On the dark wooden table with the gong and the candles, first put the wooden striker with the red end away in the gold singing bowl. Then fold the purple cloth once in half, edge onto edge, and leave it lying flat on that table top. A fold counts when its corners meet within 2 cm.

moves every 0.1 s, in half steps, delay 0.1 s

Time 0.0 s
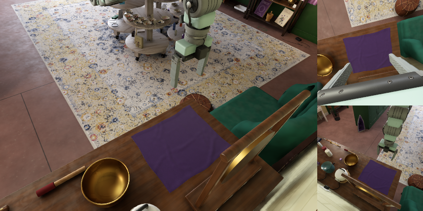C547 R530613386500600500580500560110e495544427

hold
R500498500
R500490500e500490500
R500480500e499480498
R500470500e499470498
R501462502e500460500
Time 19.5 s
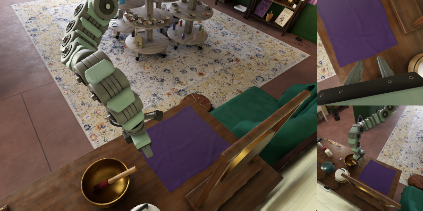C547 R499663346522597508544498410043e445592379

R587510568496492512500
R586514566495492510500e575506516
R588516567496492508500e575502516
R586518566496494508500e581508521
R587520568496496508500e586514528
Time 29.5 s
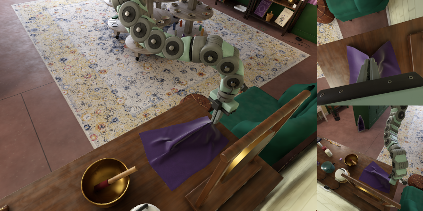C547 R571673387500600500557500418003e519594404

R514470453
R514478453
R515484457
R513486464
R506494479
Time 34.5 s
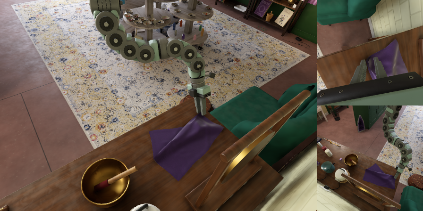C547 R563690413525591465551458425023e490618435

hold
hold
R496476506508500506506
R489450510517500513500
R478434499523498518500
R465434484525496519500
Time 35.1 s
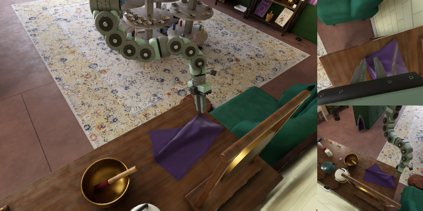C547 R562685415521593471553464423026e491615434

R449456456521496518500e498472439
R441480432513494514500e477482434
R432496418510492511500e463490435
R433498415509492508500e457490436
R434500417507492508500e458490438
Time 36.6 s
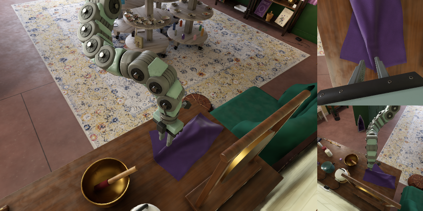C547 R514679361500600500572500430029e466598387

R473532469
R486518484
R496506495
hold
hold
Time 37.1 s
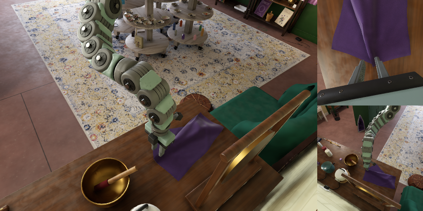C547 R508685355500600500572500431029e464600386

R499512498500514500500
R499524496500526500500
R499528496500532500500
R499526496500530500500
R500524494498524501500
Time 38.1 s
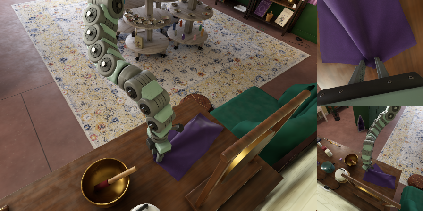C547 R508694354499600500549500413029e467605387

hold
R501504502500500500490
R500504500500500500490
R498504501499500498490
hold
R499504503500500500490
R500506500500500500490
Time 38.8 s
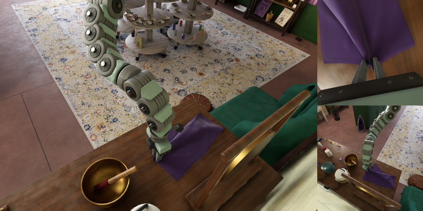C547 R507694353500600499549500413018e466605388

R500504500500500500493
R498504501500500500495
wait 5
R499506503
hold
R499504503
hold
hold
hold
R498506501
hold
hold
R499504503
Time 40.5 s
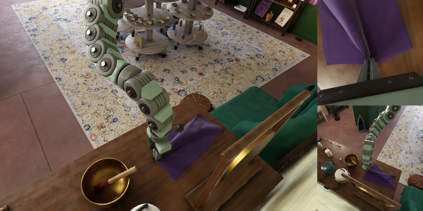C547 R508694353500600499549500413004e467605388

hold
hold
hold
R498506501
hold
hold
hold
R499504503
hold
hold
R498506501
hold
hold
hold
R499504503
hold
hold
hold
R498506501
hold
hold
hold
R499504503
hold
hold
R498506501
hold
hold
hold
R498504501
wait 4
R496506501
hold
hold
R501482497500494500500
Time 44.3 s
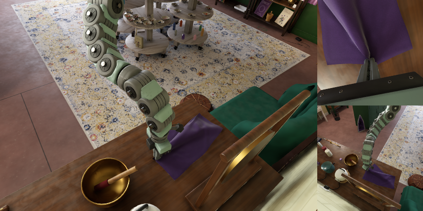C547 R507694353500600499549500413004e467605388

R508460493502488499500
R518444490502482499500
R523440488503480501500
R526440485501478502500
R529444480500474500500
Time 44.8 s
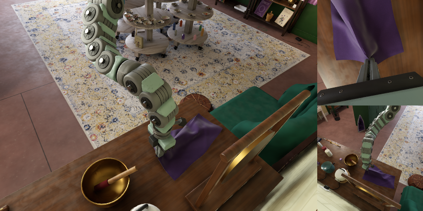C547 R510684352500600500559500419004e467600385

R534450476500472500500
R539456472503472501500
R543464471503474501500
R541472471500474500500
R541476471498476501500
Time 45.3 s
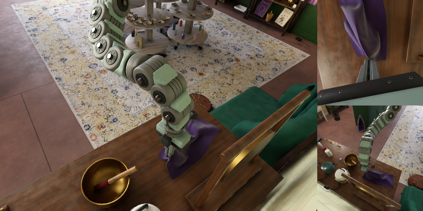C547 R519671345500600501576501435004e477592378

R534486476500482500500
R523492486500490500500
R509496495
R498502501498498501500
hold
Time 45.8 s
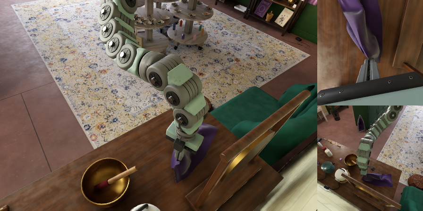C547 R527667340500600501584500446003e486589376

R498500501
hold
hold
hold
R483506506497506497500
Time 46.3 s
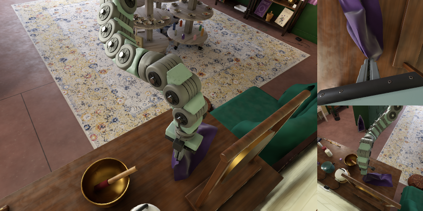C547 R527668340500600500585500447003e486589376

R464512512494512494500
R450516519492516494500e418520520
R451516519491516492500e417516522
R452516521490516491500e414514525
R448518520490518489500
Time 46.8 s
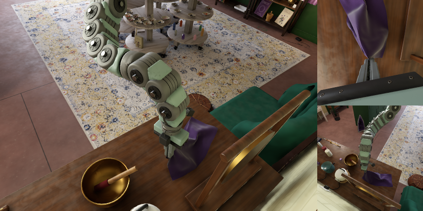C547 R516671344504600493577492437003e471593380

R446518523489518487500
R442520522489518487500
R443522519489518487500
R446522521488518485500
R446526521488518485500
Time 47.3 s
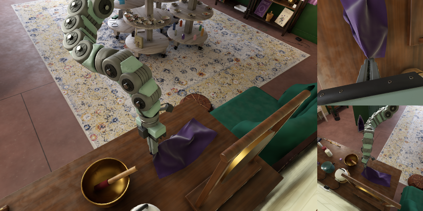C547 R502675349513597480564477427003e448597391

R448528522490516484500
R453532518490516484500e435510552
R458534514491514486500
R464536512492510490500
R466536512495510491500
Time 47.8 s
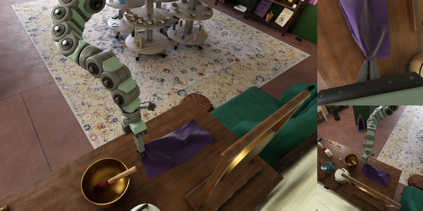C547 R490684355521593469550463422003e430600405

R468534511495510491500
R470526510496510493500
R476518510498508494500
R478514510501506496500
R487506505501504497500
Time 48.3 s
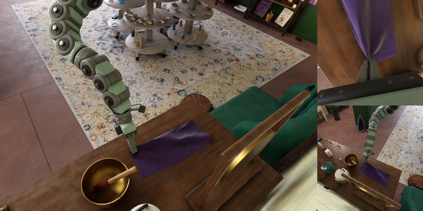C547 R482691358524591465541458419003e423605414

hold
hold
hold
R500498500500500500522
hold
R500498500
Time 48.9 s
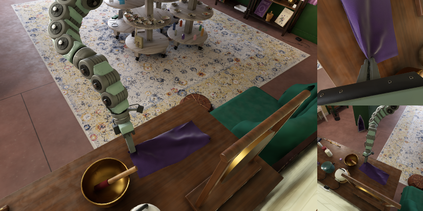C547 R481691358524591465540458418003e422605415

R502496499
hold
R500496500
R498496501
hold
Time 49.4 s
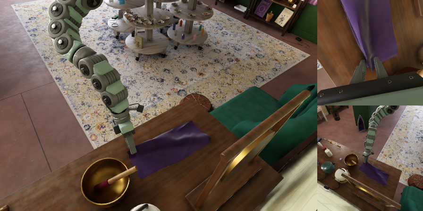C547 R481690358524591465540458418025e422604415

hold
hold
R498476505508500506500e507490496
R496452512517500511500e514478485
R505436520522498516500e526470466
R519436530525496519500e543472452
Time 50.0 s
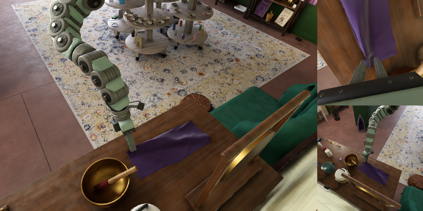C547 R481685359521593470541464416025e423602414

R550454534523496518500e564486446
R577480539518494515500e579498448
R591496539512492511500e589512457
R594502540511492509500e593518470
R596502541509492508500e598516477
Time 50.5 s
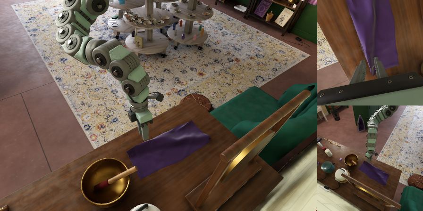C547 R495675368510599486548483414025e439599403

R598500538509492508500
R596500539508492506500
R594500540508492506500e602506490
R597500537506492506500e601488480
R595502537506494506500e602482482
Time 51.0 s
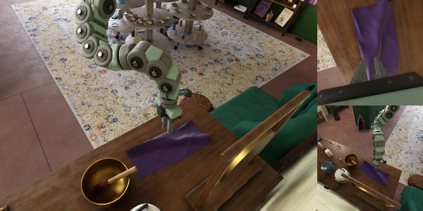C547 R521676378505600495555493417025e465603398

R589506537506494504500e597492499
R583512537505494502500e587500513
R569520536
R561524530
R548526528498500501500
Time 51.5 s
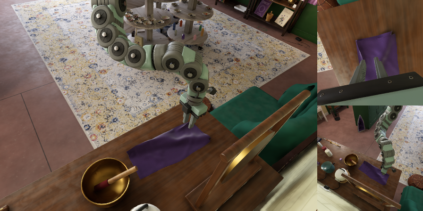C547 R543679387500600500559500420025e490601398

R534524520
R521512512
hold
R499500498
hold
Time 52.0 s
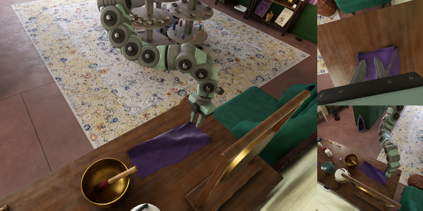C547 R552684392500600500559500420025e498603403

hold
hold
hold
R501500497
hold
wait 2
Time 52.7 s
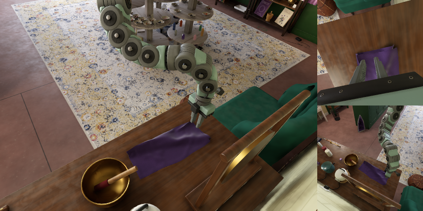C547 R552684392500600499559500420025e498603403

R497520499502500499500
R496538499
R496542499
R498534501
R498526501500498500500
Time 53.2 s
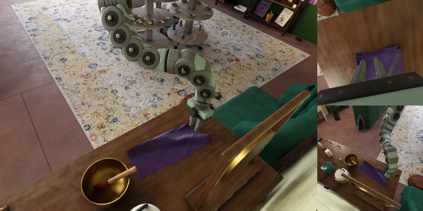C547 R551691392500600501559500420025e499605404

R498518501
R502506499
hold
hold
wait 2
R503502501
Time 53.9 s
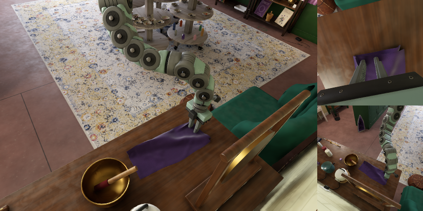C547 R551694392500600501560501420025e499607405

R508502504
R516502509497502499500
R524502515
R531502521500500500500
R537502523
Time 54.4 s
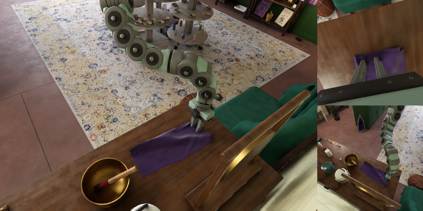C547 R555694394500600500559499419025e502607407

R540502524
R542502524
R542502524
R540502524
R535502522
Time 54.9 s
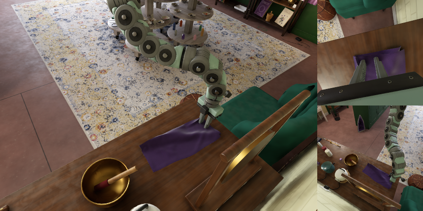C547 R565694400500600500560500420025e513605412

R532500519
R524500513
R510502505
hold
hold
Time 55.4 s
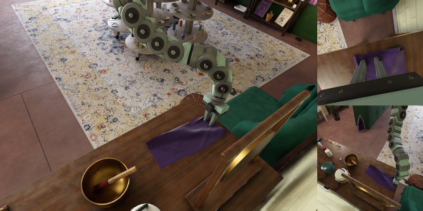C547 R571694403500600500560500420025e520603416

hold
R497476499
R492450494
R480436477500502500500
R464440464
R445458445501504502500
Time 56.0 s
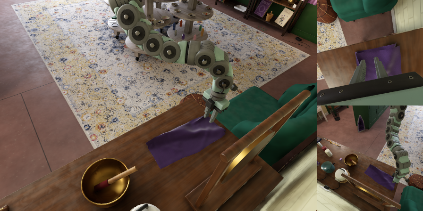C547 R569685401501600499559499419025e515602413

R433482434501506502500
R420496426503508503500e433498445
R424496425503508501500e432494443
R423496423500508500500e434494449
R422498427500508500500
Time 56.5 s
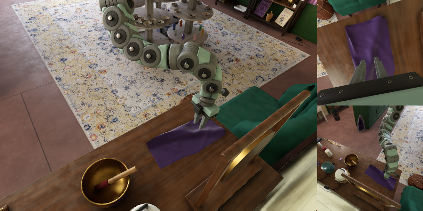C547 R552679384501600500555500416025e499601399

R424496427501506502500
R426496426501506502500
R428496425500508500500
R425500430500506500500
R431506435500504500500
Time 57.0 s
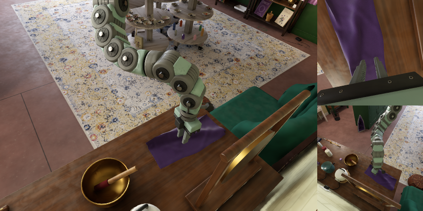C547 R532678365500600500549500413025e482599389

R435514440500504500500e459490472
R442522448
R449526456
R459524466
R465522472
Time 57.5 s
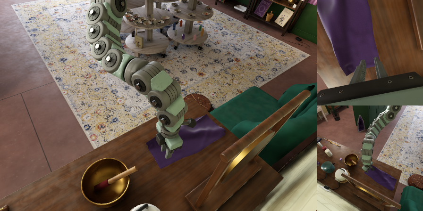C547 R515682350500600501546500411025e472598383

R482514483
hold
hold
hold
R500500500
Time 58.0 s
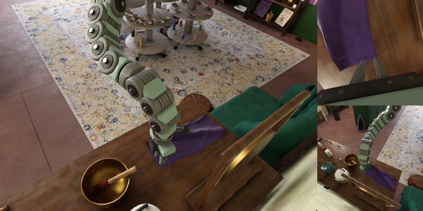C547 R510686346500600500546500411025e470599382

hold
hold
R501500502
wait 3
R500518500
R500534500
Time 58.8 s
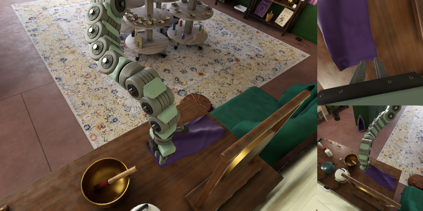C547 R510686346500600500546500411025e470599382

R500538500
R497530499
R502520499498500501500
R498514501
R498508501
